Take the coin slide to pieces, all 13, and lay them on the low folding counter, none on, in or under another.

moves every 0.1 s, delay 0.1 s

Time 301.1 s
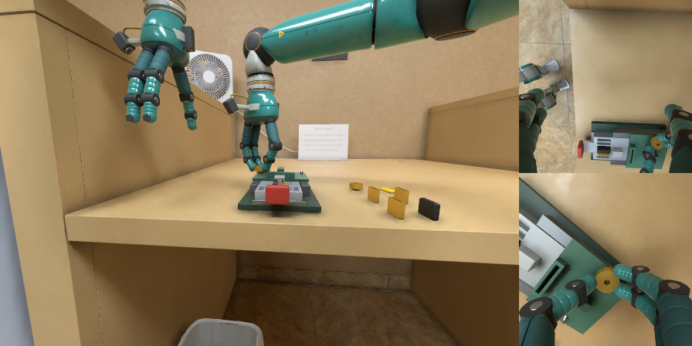C508 R501512363500600500440500580018t500482646i512517646m488517646e563455322 L464491337500600500512500599126t500575645i512426647m488426647e427426272 E482508

R500500500t500498500i500502500m500502500
Rt500497500i500503500m500503500
Rt500497500i500503500m500503500
hold
Rt500498500
Ri500501500m500501500
Ri500501500m500501500
R500500500500502500500
R500500500500511500500m500501500
R499499500500522500500
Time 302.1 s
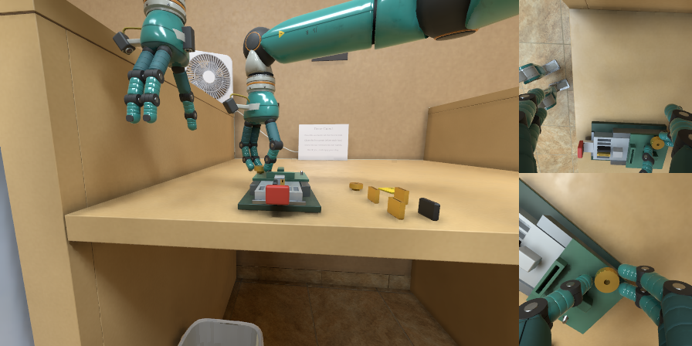C508 R501512363500600500441500581028t500477646i512522647m488522646e563455322 L464491337500600500512500599126t500575645i512426647m488426647e427426272 E482508

R499499500500536500500
R499499500500547500500e498494499
R499499500500551500500
R499498500500551501500
R499501500500552500500
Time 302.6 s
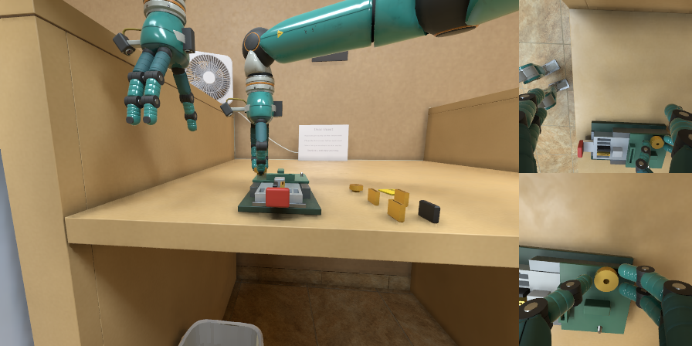C508 R500512363500600500506500600028t500477646i512522647m488522647e562454321 L464491337500600500512500599126t500575645i512426647m488426647e427426272 E482508

R499499501500553500500
R499499500500552500500e499494499
R499500500500552500500
R500500501500552500500
R500500501500553500500
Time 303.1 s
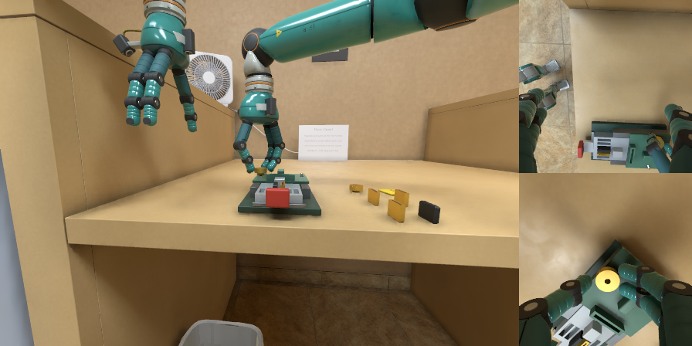C508 R500512363500600500585500552028t500477646i512522647m488522647e562452321 L464492337500600500512500599126t500575645i512426647m488426647e427427272 E482508

R500499501500553500500
R500500501500552500500e498493498 Le501500500
R500500501500552500500
R500500501500552500500
R500500501500552500500
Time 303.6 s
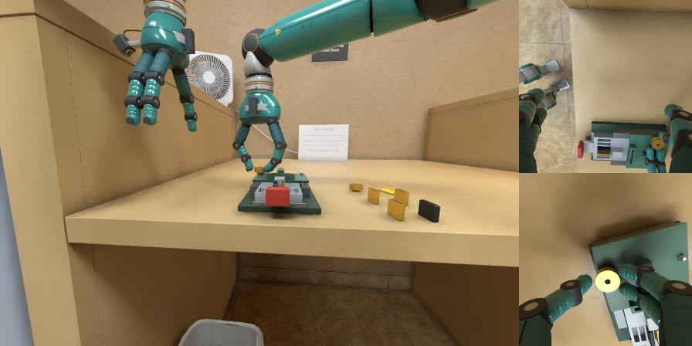C508 R500512364500600500591500458028t500477646i512522647m488522647e561449321 L464491337500600500512500599126t500575645i512426647m488426647e427427272 E482508

R501500501500552500500
R501500500500552500500
R501500500500552500500
R501500500500552500500e498492498
R501499500500552500500
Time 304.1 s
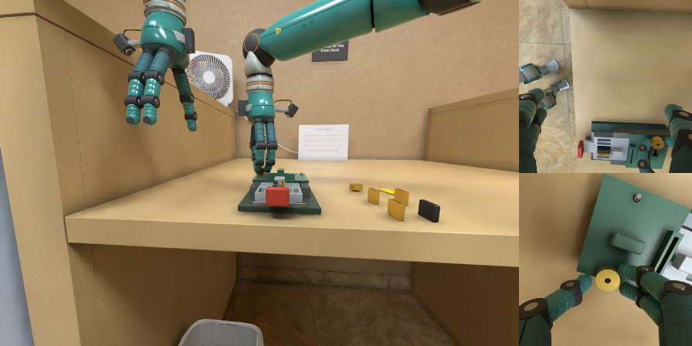C508 R500512364500600500517500401028t500477646i512522647m488522647e561448320 L464491337500600500512500599126t500575645i512426647m488426647e427426272 E482508

R501499499500552500500
R501500500500552500500
R501501500500552500500
R501501499500552500500
R501502499499552500500e497493498
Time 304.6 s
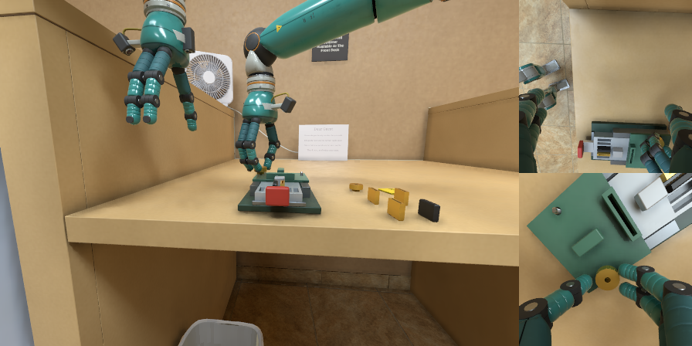C508 R501512364500600501428500431028t500477646i512522647m488522647e560444319 L464491337500600500512500599126t500575645i512426647m488426647e427426272 E482508

R500501499500550500500
R500501499500542500500
R500502499500530500500
R500501500500516500500
hold
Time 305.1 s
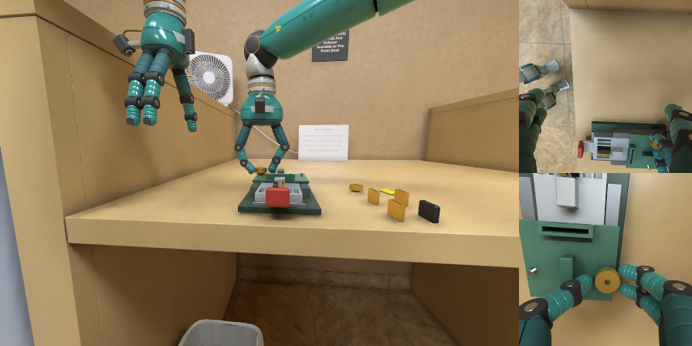C508 R501513364500600500400500505028t500477646i512522647m488522647e559442318 L464492337500600500512500599126t500575645i512426647m488426647e427427272 E482508

hold
Rt500506499i500496500m500496500
Ri500495500m500495500
Rt500506500i500495500m500495500
Rt500501500i500495500m500495500
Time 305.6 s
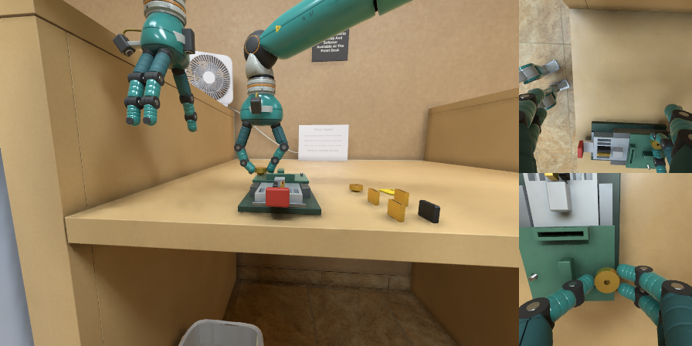C508 R501513363500600500400500509022t500480646i512520647m488520647e559441318 L464491337500600500512500599126t500575645i512426647m488426647e427427272 E482508

Rt500503499i500497499m500498499
Rt500509496i500494497m500494497
Rt500515494i500490496m500491496
Rt500515494i500489496m500490497
Rt500515494
Ri500489496
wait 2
R500499500500490500500
